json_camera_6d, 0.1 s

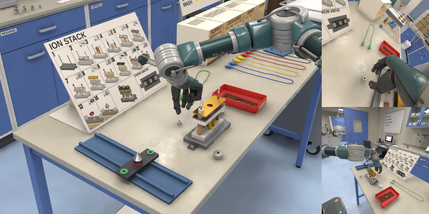R 67 1 1136, -1 87 50, 58 -40 71, 26, tips 15 26 124, 24 67 126, 6 67 125, -10 40 66, -22 39 60. Base. Camera 636, 0 -87 -50
{"arm": {"position": [0.067, 0.001, 1.136], "rotation": [-0.815, -0.298, 0.498, 0.580, -0.403, 0.708], "gripper": 0.026, "thumb": [0.015, 0.026, 0.124], "index": [0.024, 0.067, 0.126], "middle": [0.006, 0.067, 0.125], "ring": [-0.010, 0.040, 0.066], "little": [-0.022, 0.039, 0.060]}, "base": [0.000, 0.000, 0.000]}

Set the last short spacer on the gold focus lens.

{"arm": {"position": [0.066, 0.007, 1.142], "rotation": [-0.816, -0.296, 0.497, 0.578, -0.402, 0.710], "gripper": 0.026, "thumb": [0.015, 0.026, 0.124], "index": [0.024, 0.067, 0.126], "middle": [0.006, 0.068, 0.125], "ring": [-0.010, 0.040, 0.066], "little": [-0.022, 0.039, 0.060]}, "base": [0.000, 0.000, 0.000]}
